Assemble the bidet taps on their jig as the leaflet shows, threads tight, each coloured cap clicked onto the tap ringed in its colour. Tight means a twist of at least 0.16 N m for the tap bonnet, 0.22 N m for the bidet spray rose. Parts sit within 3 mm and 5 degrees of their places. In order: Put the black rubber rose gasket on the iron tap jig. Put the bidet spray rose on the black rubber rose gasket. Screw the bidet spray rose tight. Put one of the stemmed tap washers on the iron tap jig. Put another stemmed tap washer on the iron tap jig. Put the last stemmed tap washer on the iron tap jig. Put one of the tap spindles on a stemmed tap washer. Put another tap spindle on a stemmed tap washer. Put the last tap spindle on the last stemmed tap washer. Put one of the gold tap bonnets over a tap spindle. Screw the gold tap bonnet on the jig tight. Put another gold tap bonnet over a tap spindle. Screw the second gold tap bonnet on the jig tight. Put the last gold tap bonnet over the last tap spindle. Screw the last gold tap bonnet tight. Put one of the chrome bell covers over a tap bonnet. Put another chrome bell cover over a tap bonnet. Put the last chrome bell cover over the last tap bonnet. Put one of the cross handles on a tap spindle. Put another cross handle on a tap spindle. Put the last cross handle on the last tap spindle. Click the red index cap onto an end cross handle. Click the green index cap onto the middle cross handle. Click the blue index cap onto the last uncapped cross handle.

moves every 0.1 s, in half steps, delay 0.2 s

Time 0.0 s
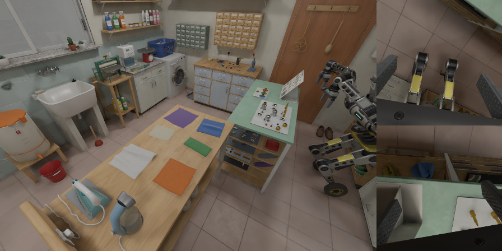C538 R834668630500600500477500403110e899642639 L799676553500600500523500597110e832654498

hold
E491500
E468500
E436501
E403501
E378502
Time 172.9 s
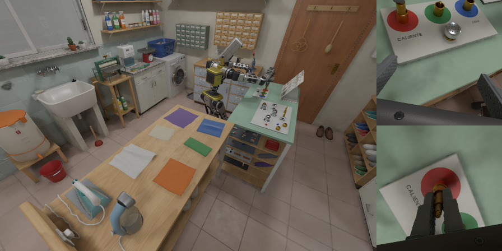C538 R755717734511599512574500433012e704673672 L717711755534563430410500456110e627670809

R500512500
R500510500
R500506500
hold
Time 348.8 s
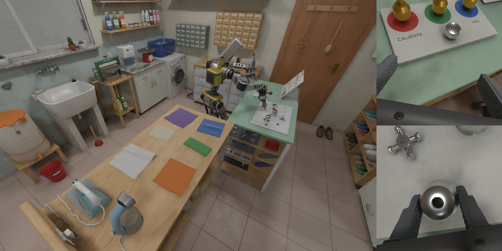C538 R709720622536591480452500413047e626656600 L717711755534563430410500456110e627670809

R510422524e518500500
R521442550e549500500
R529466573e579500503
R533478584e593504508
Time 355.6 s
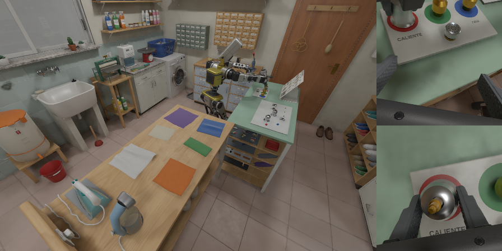C538 R756724733536591480451500413047e704670679 L717711755534563430410500456110e628670809

R500500500
R500496500
R500494500
R500494500
R500496500
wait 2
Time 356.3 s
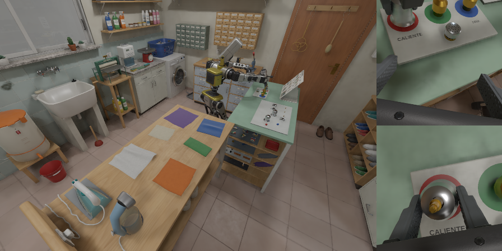C538 R756724733536591480452500412047e704670679 L717711755534563430410500456110e627670809

hold
R500504500500500500492
R500506500
R500508502
R500508502
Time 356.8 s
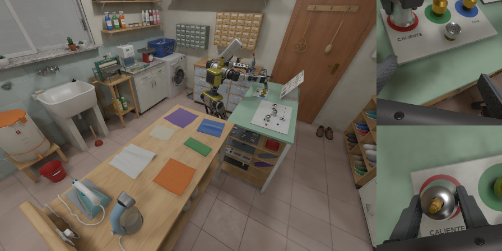C538 R756724733536591480452500413046e704670679 L717711755534563430410500456110e628670809

R500512500
R500514500
R500516500
hold
hold
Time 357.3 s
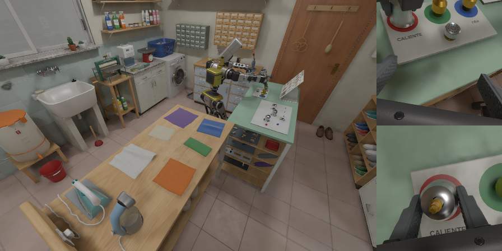C538 R756724733536591480451500413046e704671679 L716711755534563430410500456110e628670809

R500510500
R500504500500500500520
hold
hold
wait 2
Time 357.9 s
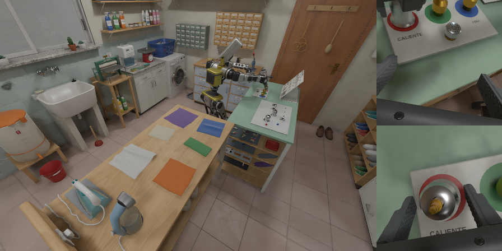C538 R756725733536591480451500413066e704671679 L717711755534563430410500456110e627670809

hold
R500486500
R500472500
R500452500
R498438500
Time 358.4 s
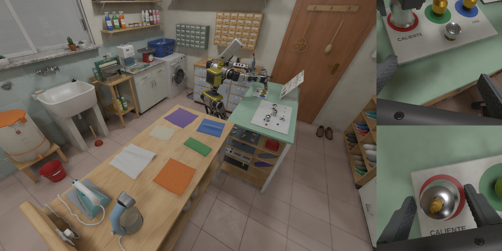C538 R756722733536591480451500413066e704669679 L717711755534563430410500456110e628670809

R500422498
R497418488
R488440460
R479468431
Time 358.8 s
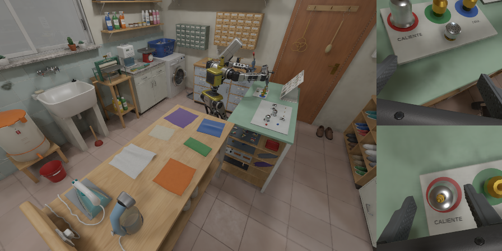C538 R756708732536591480452500413066e705665679 L717711755534563430410500456110e627670809

R475488418
R474496414
R474500414
R474500414
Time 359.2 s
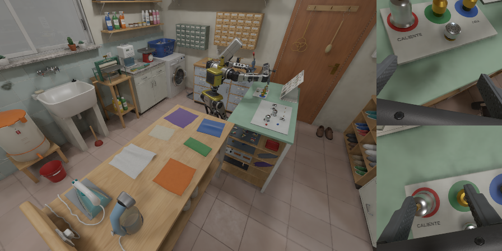C538 R751701718537591480452500412066e704661665 L717711755534563430410500456110e628670809

R474500412
R473498410
R473496410
R473496410
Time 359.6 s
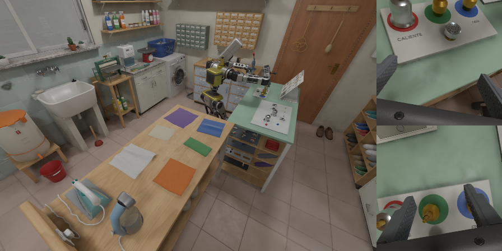C538 R745701696537591480452501413066e697662641 L717711755534563430410500456110e628670809

R476498411
R476498413
R477500415
R479504415
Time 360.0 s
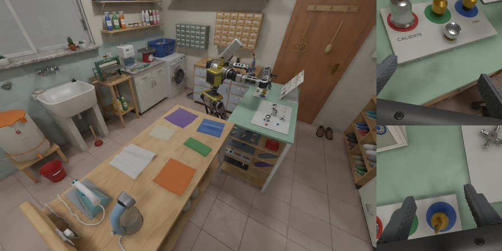C538 R739700676536591480452500412066e686662624 L717711755534563430410500456110e628670809

R482506412
R484506409
R483504407e429502454
R485504405e430506460
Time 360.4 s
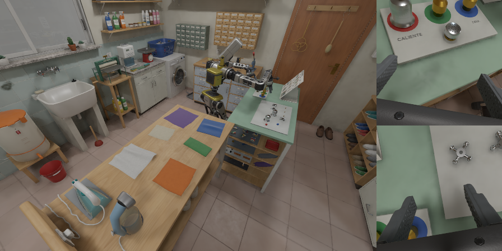C538 R735701657536591480452500413066e671661612 L717711755534563430410500456110e628670809

R485504407
R486504411
R486502413
R488500412
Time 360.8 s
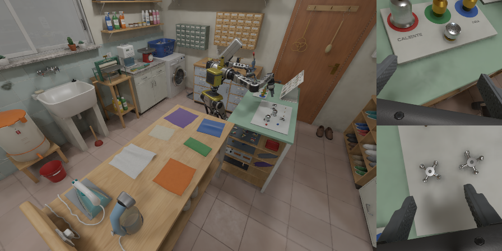C538 R731702637536591480452500413066e655662604 L717711755534563430410500456110e627670809

R486500413e447506486
R484504411e450508490
R484506411e452506491
R484506411e457504494
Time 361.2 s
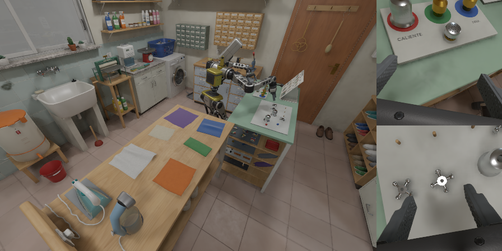C538 R729702620536591480452500413066e645662601 L717711755534563430410500456110e627670809

R486514411e465504499
R487526417e468506498
R490540436e482506500
R494548460e492508500
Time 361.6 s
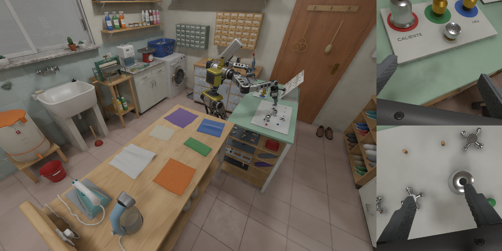C538 R726705600536591480452500413066e636663600 L717711755534563430410500456110e627670809

R499540478
R499526486
hold
R500502498
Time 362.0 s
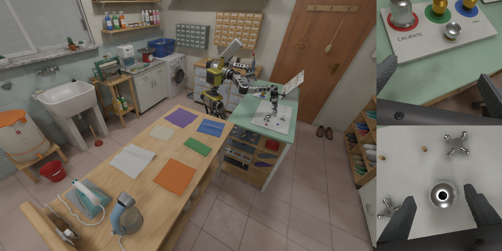C538 R724714592536591480452500413066e633665600 L717711755534563430410500456110e627670809

hold
hold
R500512500500500500503
R500526500500500500496
R501538498500500500495
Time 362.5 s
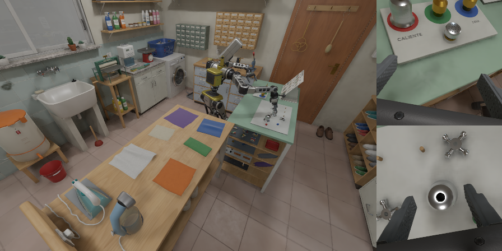C538 R724715592536591480451500413066e632665600 L717711755534563430410500456110e628670809

R501544498
R501536498500500500496
R500524500
R500514500e500508500
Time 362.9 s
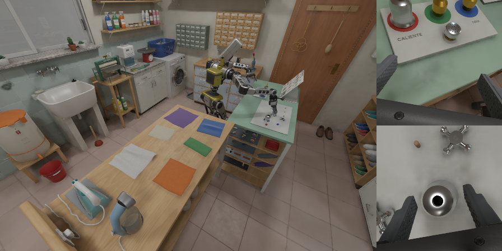C538 R725723591536591480451500413063e633665600 L717711755534563430410500456110e628670809

hold
R500498500500500500495
R500498500
R500500500500500500495
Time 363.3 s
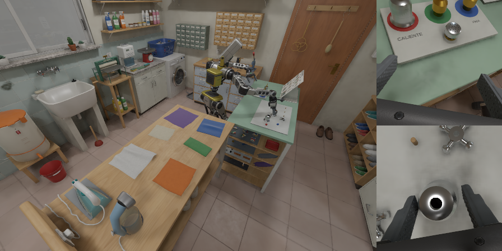C538 R725726591536591480451500413055e633667600 L717711755534563430410500456110e627671809

hold
R500500500500500500495
hold
R500500500500500500495
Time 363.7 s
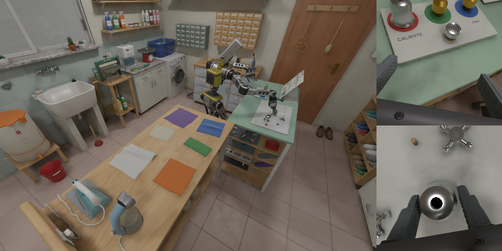C538 R725726591536591480451500413047e633666600 L717711755534563430410500456110e627671809

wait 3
R500488500e500484500
R500472500e500482500
R500452502e500488500
R500436506e496492499
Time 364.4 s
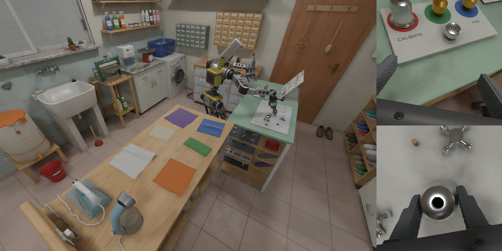C538 R725723591536591480451500413047e633664600 L717711755534563430410500456110e628669809

R501422512e502490500
R502420524
R505440552
R508468581
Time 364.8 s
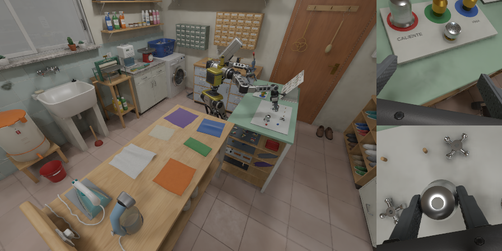C538 R725707594536591480451500413047e633662600 L717711755534563430410500456110e628669809

R511480592
R508484591e536500503
R506486591e538504505
R509484593e547500507
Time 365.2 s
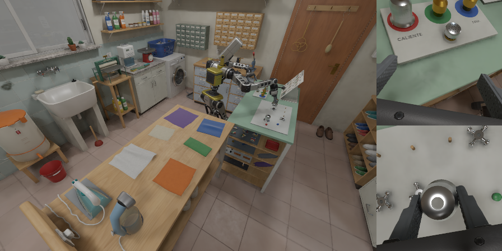C538 R727701613536591480451500413047e639660600 L717711755534563430410500456110e628670809

R509484593e557498513
R509482593
R509484593
R509482595
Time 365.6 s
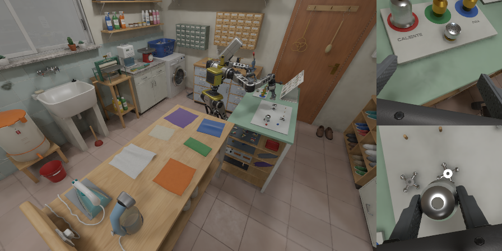C538 R728698633536591480451500413047e651660603 L717711755534563430410500456110e628669809

R509484595
R509484593
R509486593
R509486593
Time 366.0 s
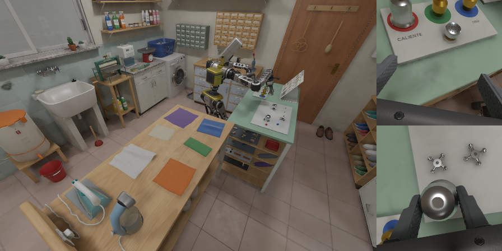C538 R730694654536591480451500413047e667660609 L717711755534563430410500456110e628669809

R513490592
R518494590
R522496589
R521498592
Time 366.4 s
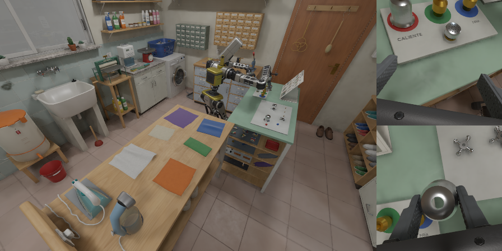C538 R733692671536591480451500413047e679660618 L717711755534563430410500456110e628669809

R521500592
R523500591
R523500591e543494582 Le502500500
R522502589e534484580
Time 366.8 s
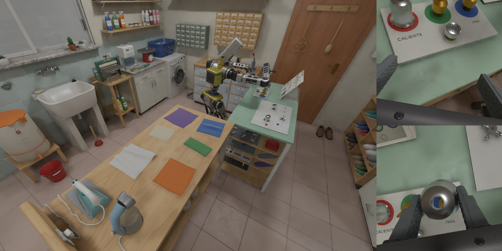C538 R738692694536591480451500413047e696661639 L717711755534563430410500456110e628669809

R519508578e525484566
R516516558e517496551
R511530534e509506529 Le502498500
R504544516
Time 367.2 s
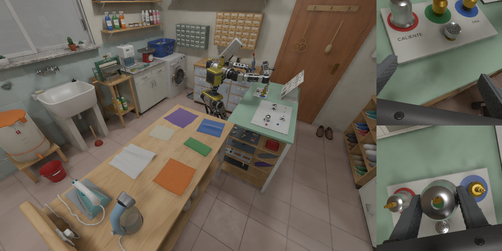C538 R742694711536591480451500413047e702659654 L717711756534563430410500456110e628669809

R501546506
R502548500
R501550498
R502548500
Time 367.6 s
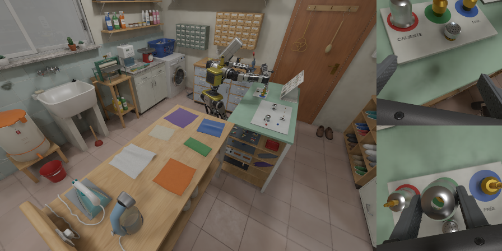C538 R743704713536591480451500413047e702662655 L717711755534563430410500456110e628669809

R500536502
R500524500
R498512500
hold
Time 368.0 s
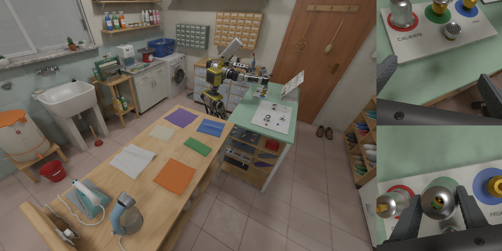C538 R744712713536591480451500413047e702665655 L717711755534563430410500456110e628669809

R500500500
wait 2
R500504500
R501508498
R501510498
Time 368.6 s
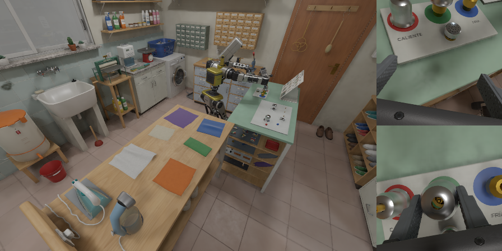C538 R744713713536591480451500413047e702666655 L717711755534563430410500456110e628669809

R500512498
R498512500
R499512502
R500512502
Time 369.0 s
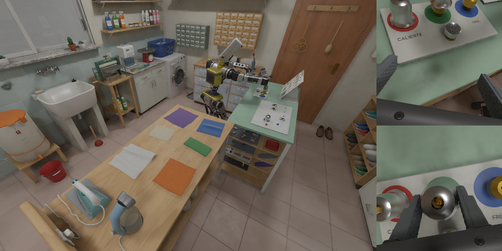C538 R744716712536591480451500413047e702667655 L717711755534563430410500456110e628669809

R500510500
hold
hold
hold
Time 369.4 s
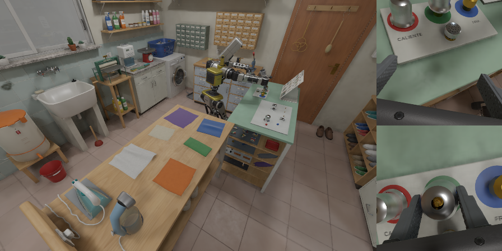C538 R744718713536591480451500413047e702667655 L717711755534563430410500456110e628669809

R500502500
R502506500
R501508498
R500508498
R498508499
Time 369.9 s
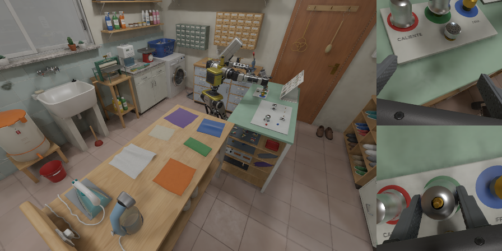C538 R744719712536591480451500413047e702668655 L717711755534563430410500456110e628669809

R500506500
R500504500
hold
hold
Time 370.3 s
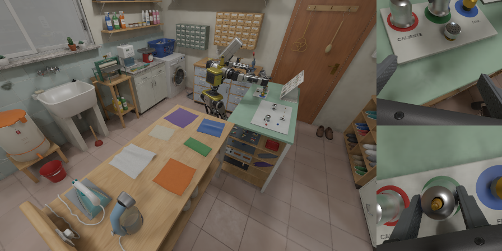C538 R744720712536591480451500413047e702668654 L717711755534563430410500456110e628669809

hold
R500506500500500500504
R502514500
R502516500
R500514500
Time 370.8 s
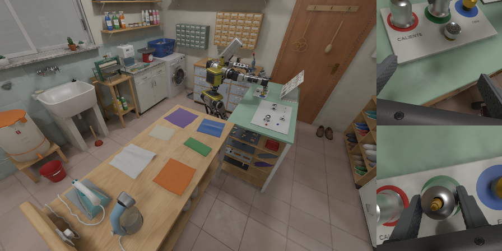C538 R744722712536591480451500413047e702669654 L717711755534563430410500456110e628669809

R500510500
R500508500
R500508500
R498510500
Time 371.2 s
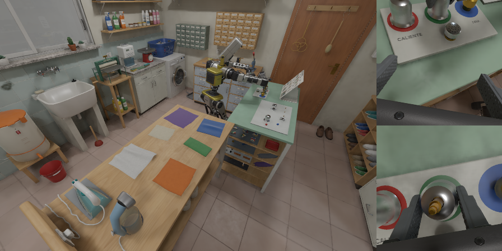C538 R744724712536591480451500413046e702670655 L717711755534563430410500456110e628669809

hold
hold
R500506498
R500504498500500502520
R500502498
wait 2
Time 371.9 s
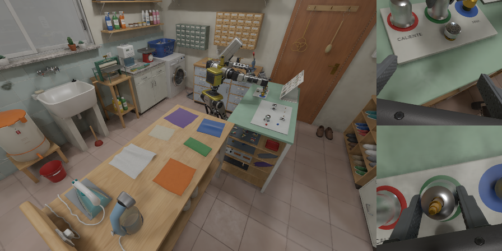C538 R744724712536591480451500413064e702670655 L717711755534563430410500456110e628669809

hold
hold
R500488502
R500472502
R500452502
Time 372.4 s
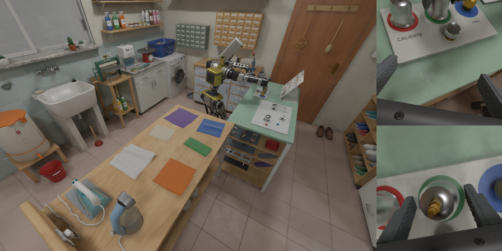C538 R744724712536591480451500413066e702670655 L717711755534563430410500456110e628669809

R502434500
R500418498
R497414488e500462492
R490440459
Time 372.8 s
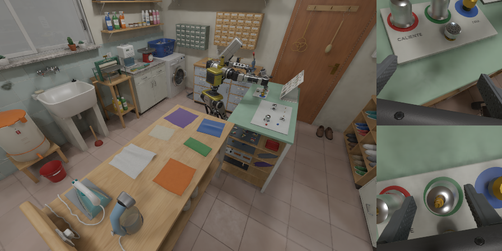C538 R744712712536591480451500413066e702665654 L717711755534563430410500456110e628669809

R480472427
R475490409
R475494407
R475494409
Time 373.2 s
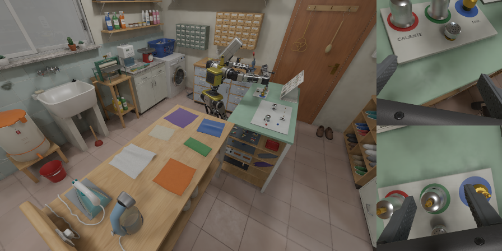C538 R741701701536591480452500413066e697661642 L717711755534563430410500456110e628669809

R475496409
R473498410
R473498410
R472500412
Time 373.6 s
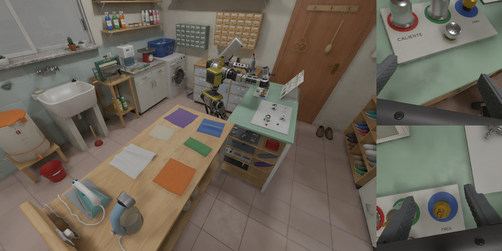C538 R735700681536591480452500413066e685661624 L717711755534563430410500456110e628669809

R470504413
R469506411
R469506411e415504449
R469504411e411506456
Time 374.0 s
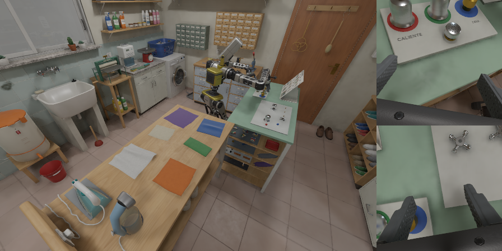C538 R729701661536591480452500412066e668660610 L717711755534563430410500456110e628669809

R470504413e413504464
R470504413e410502471
R470504413e414502478
R471504410e414504484
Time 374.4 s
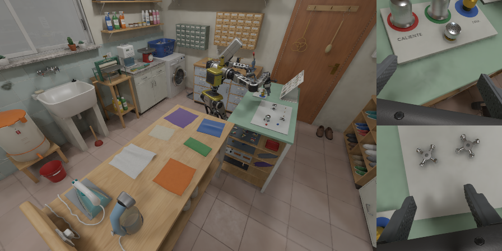C538 R722702642536591480452500412066e648661602 L717711755534563430410500456110e628669809

R471502408e418504492
R469502409e420506495
R467500409e428506499
R468502411e435506504
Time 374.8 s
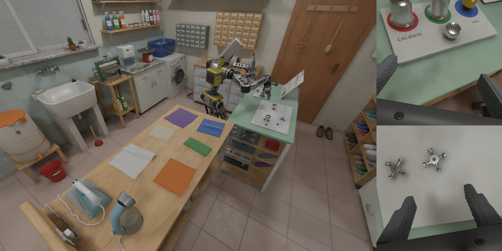C538 R715702622536591480452500412066e630662600 L717712755534563430410500456110e628670809

R471504410e444506506
R471504410e454508507
R469504411
R469504411
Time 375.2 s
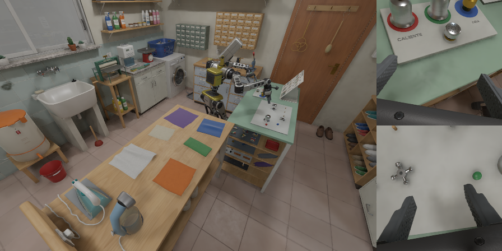C538 R709703602536591480452500413066e618664601 L717711755534563430410500456110e628669809

R469504411
R470510415e479512505
R472522420
R480536437
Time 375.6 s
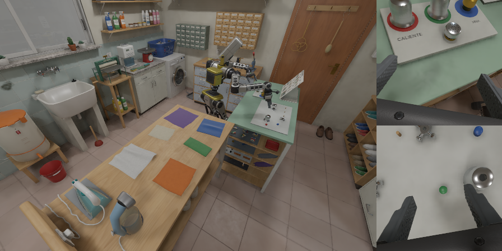C538 R703704585536591481452500413066e612664602 L717711755534563430410500456110e628669809

R488546453
R493540471
R496526484
R499512494
